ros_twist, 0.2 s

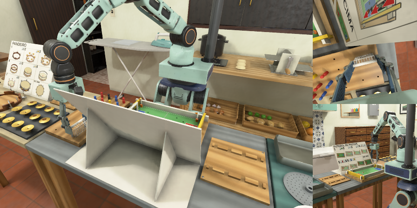R 590 -238 883, 0 0 -100, 100 0 0, 76. Base. Camera 960 274 1296, -79 -36 -50, -42 91 1

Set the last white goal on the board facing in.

twist: {linear: {x: 0.005, y: -0.001, z: 0.037}, angular: {x: 0.00, y: 0.00, z: 0.00}}
gripper: {position: 0.066}
cmd_vel: {linear: {x: 0.000, y: 0.000}, angular: {z: 0.00}}
